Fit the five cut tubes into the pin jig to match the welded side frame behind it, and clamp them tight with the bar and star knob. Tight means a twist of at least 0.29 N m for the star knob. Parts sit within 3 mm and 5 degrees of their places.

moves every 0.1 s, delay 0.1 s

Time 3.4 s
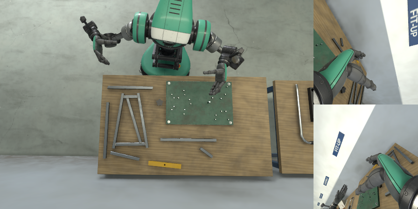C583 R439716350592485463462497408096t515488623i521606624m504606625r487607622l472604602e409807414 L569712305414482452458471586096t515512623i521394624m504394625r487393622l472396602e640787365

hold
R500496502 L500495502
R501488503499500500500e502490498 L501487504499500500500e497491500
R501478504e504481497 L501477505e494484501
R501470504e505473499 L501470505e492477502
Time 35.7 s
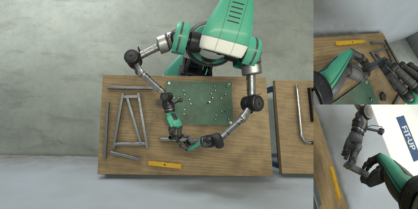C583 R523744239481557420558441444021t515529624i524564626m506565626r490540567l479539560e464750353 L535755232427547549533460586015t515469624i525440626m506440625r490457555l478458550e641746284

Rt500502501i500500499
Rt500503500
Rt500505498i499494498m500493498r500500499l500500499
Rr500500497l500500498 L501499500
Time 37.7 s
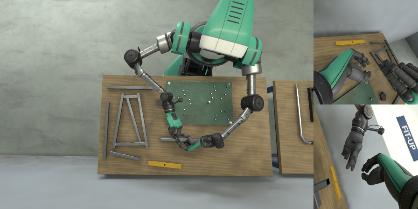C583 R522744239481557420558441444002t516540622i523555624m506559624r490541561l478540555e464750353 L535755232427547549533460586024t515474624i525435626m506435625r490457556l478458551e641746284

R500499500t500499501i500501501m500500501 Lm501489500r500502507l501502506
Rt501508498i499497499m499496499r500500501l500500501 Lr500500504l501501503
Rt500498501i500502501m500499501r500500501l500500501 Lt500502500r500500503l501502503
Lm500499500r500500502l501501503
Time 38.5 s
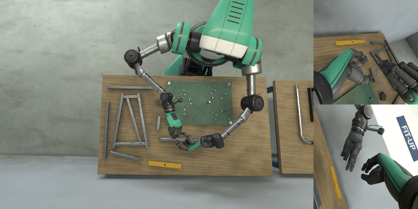C583 R522744239481557420558441444008t515535624i524558625m506558625r490540566l479539559e464750353 L535755232427547549533460586045t515483624i524423626m506424625r490459564l479461559e641746284

R495505502505495498500t500488500i500512500m500512500 Lr500501501
R491508504509492497500t500487500i500513500m500513500 Lr500501501
R489510505511489496500
R488511505513488495500
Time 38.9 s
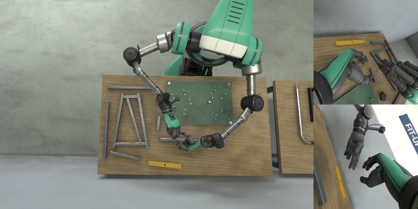C583 R521747240489564424561444444031t515524625i524570625m506570625r490540566l479539559e463747355 L535755232427547549533460586045t515483624i524423626m506424625r490460566l478461560e641746284

R487512504514488495500
R487513504514487496500
R488514504514486497500
R489514504515486498500
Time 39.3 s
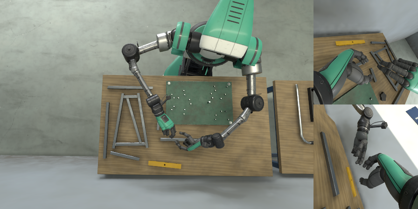C583 R516753242505578437568451445036t515522624i524572625m506572625r490540566l479539559e462742358 L535755232427547549533460586045t515483624i524423626m506424625r490460566l478461560e641746284

R490513504515486499500
R491513504514486501500
R491514504514485502500
R491514504514485502500
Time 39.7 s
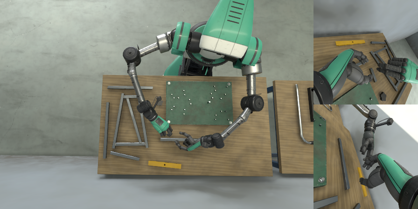C583 R512760245517590459579463452036t515522625i524572625m506573625r490540566l479539559e464744352 L535755232427547549532460586045t515483624i524423626m506424625r490460566l478461560e641746284

R491513504514485503500
R492514504513485504500
R493514503513485505500
R493515503512485506500
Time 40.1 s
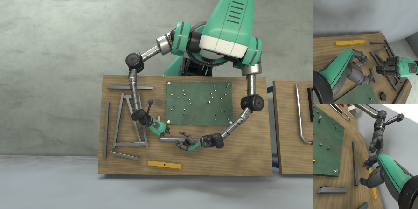C583 R508766247519596480590475464036t515522625i524572625m506573625r490540566l479539559e470744342 L535755232427547549532460586045t515483624i524423626m506424625r490460566l478461560e641746284

R493514503512485507500
R493515504511485508500
R493515504511485508500
R494522503509487507500
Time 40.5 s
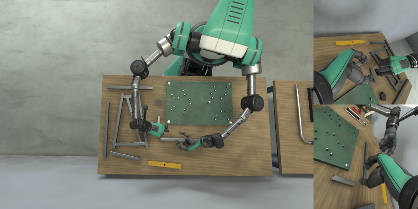C583 R505772249512599499597488481036t515522625i524572625m506573625r490540566l479539559e478742331 L535755232427547549532460586045t515483624i524423626m506424625r490460566l478461560e641746284

R495531503508489506500
R497534502505493505500
R498528501e504505497
R499517501
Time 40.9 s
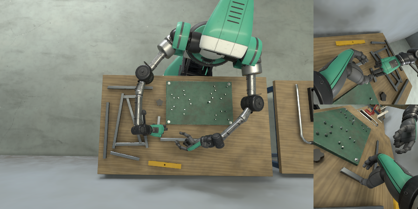C583 R503783250506600507599494491036t515522625i524572625m506573625r490540566l479539559e483744326 L535755232427547549532460586045t515483624i524423626m506424625r490460566l478461560e641746284

R500506501500500500500
hold
hold
hold
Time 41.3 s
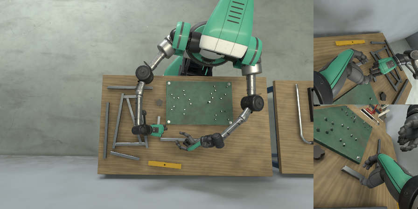C583 R503786250506600508599494491036t515522625i524572625m506573625r490540566l479539559e483744326 L535755232427547549533460586045t515483624i524423626m506424625r490460566l478461560e641746284

R497508499500501501500
R495516498501502501500
R496520499
R499518500
R500515501
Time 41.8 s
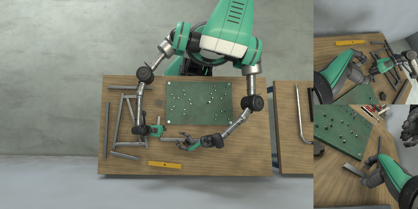C583 R502792250506599509599495490036t515522625i524572625m506573625r490540566l479539559e484747326 L535755232427547549533460586045t515483624i524423626m506424625r490460566l478461560e641746284

R500512501
hold
R500502500
hold
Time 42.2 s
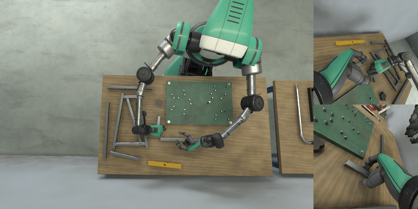C583 R502795250505599508599495490036t515522624i524572625m506573625r490540566l479539559e484748326 L535755232427547549533460586045t515483624i524423626m506424625r490460566l478461560e641746284

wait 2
R500500500t500507500i500495500m500494500
R500499500t500512500i500489500m500488500
R500499500t500513500i500488500m500488500
Rt500505499i500498500m500497499
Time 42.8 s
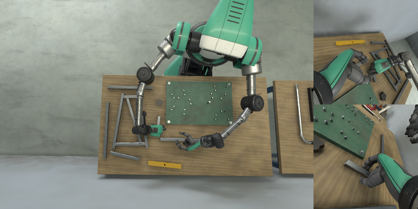C583 R502795250505599509599496490021t515529625i524565626m507565626r490540566l479539559e484748326 L535755232427547549533460586045t515483624i524423626m506424625r490460566l478461560e641746284

Rt502518494i499493497m499492496r500501498l500501499
Rt504533485i497486494m499486492r500500497l501500497
Rt505538480i497480492m499481490
Rt505538480i497480492m499481490r500500497l501500497
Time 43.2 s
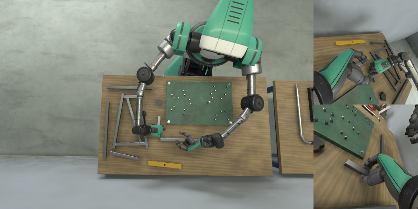C583 R502795250506599509599495490015t515533624i524563625m506563625r490540564l479539558e484748326 L535755232427547549533460586045t515483624i524423626m506424625r490460566l478461560e641746284

Rt505538480i497479492m499480490r500500497
Rl500500498
Rt504536481r500500497l500500498
Rt504534483i498482493m495482492l500500498
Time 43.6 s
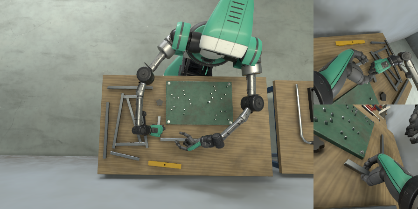C583 R502795250506599509599495490014t516534624i523562625m511562624r491540561l479539555e484748326 L535755232427547549533460586045t515483624i524423626m506424625r490460566l478461560e641746284

Rt504532485i498484494m494484493r500501497l500501498
Rt504530486i499485494l500501498
Rt504529487i499486495m498485493
Rt503528488m500486494r499501499l500501499
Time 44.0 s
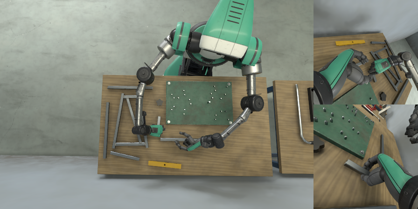C583 R502795250506599509599495490014t515533624i523562625m505562625r491541558l479540552e484748326 L535755232427547549533460586045t515483624i524423626m506424625r490460566l478461560e641746284

Rr499501499l500501499
R500492500t502527488i498487495
R500481500t502526489m499487494r500501499l500501499
R500466500
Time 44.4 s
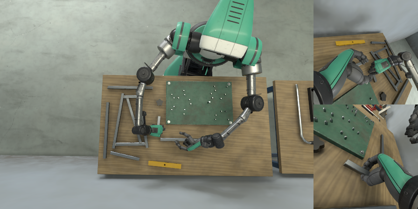C583 R502794250506599509599495490014t515533624i524562625m506562625r490542557l478541551e484747326 L535755232427547549533460586045t515483624i524423626m506424625r490460566l478461560e641746284

R501455501
R503446500498501500500t503527488i498486495m499486494r500501499e497476502
R506444500496502500500
R511450500491504500500
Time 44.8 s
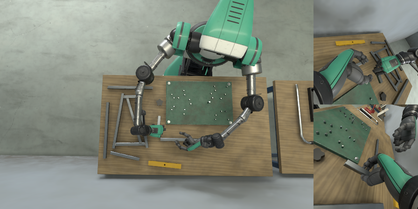C583 R502778250506600507599495489014t515533624i523562625m506562625r490542556l478542551e483742326 L535755232427547549533460586045t515483624i524423626m506424625r490460566l478461560e641746284

R517462501486506500500
R520473502483507501500t503529488
R521479503482507500500
R522482502482508500500
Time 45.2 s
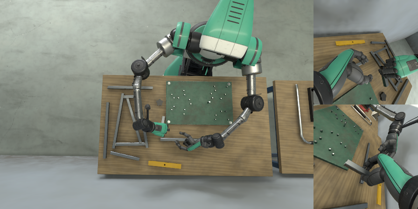C583 R509761249503599487598494482014t515533624i523562625m506562625r490543555l478542551e474738336 L535755232427546550533460586045t515483624i524423626m506424625r490460566l478461560e641746284

R522483502482508500500e483500524
R522483502482508500500e485498524 L506497502502499499500
R522483502482507500500 L517492504505497498500
R522483502482507500500 L531485507508495497500
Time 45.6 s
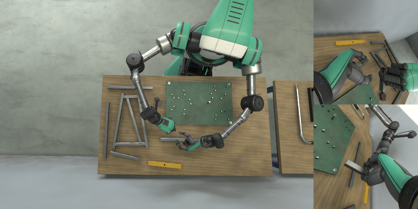C583 R518754249500593462596489473014t515533624i523562625m506562625r490543555l478542551e468738345 L536754233426546550531458585045t515483624i524423626m506424625r490460566l478461560e644745284

R522484502482507501500t502528488 L542481509511493496500
R522485502482507501500 L546480514513492495500
R520486502483507501500 L544481519515491494500
R517488502486506500500 L526489524513492495500
